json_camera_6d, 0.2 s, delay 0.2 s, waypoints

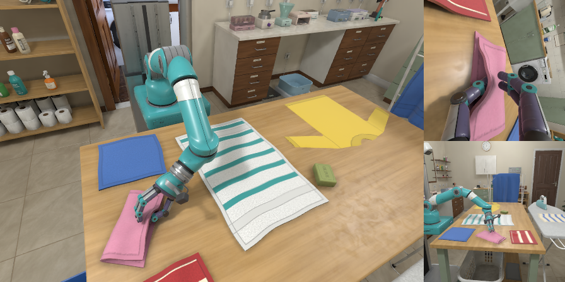R -165 187 539, -63 77 -13, -60 -59 -54, 11, tips 0 -14 122, 10 12 123, -10 12 123. Camera 542, 5 -74 -67
{"arm": {"position": [-0.165, 0.187, 0.539], "rotation": [0.492, 0.262, -0.830, -0.602, -0.587, -0.542], "gripper": 0.011, "thumb": [0.000, -0.014, 0.122], "index": [0.010, 0.012, 0.123], "middle": [-0.010, 0.012, 0.123]}}

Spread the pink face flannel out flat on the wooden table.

{"arm": {"position": [-0.151, 0.179, 0.534], "rotation": [0.491, 0.261, -0.831, -0.606, -0.583, -0.541], "gripper": 0.024, "thumb": [0.000, -0.019, 0.122], "index": [0.010, 0.018, 0.123], "middle": [-0.010, 0.019, 0.123]}}
